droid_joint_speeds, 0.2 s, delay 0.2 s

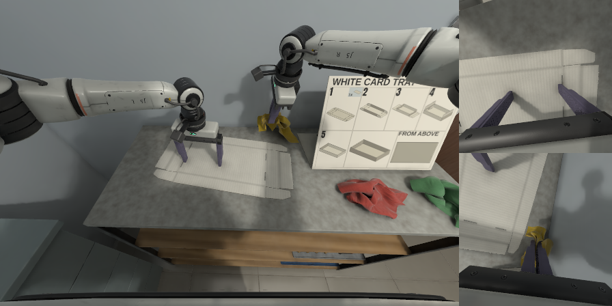R joints 104 22 -109 68 -82 73 -44, 634 -156 1001, 24 -1 -97, 97 -3 24, 4. L joints 94 23 -105 84 -85 77 -128, 510 99 909, 2 0 -100, 14 99 0, 120. Torso joints 392. Base. Head 0 49. Camera 148 0 1358, 66 0 -75, 0 -100 0

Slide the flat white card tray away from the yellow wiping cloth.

[0.03, 0.00, 0.01, -0.02, 0.02, 0.04, -0.02, 1.00, 0.19, 0.11, -0.17, 0.39, 0.08, -0.11, 0.35, 0.06, -0.021, 0.000, 0.000, 0.00, 0.00, 0.00]
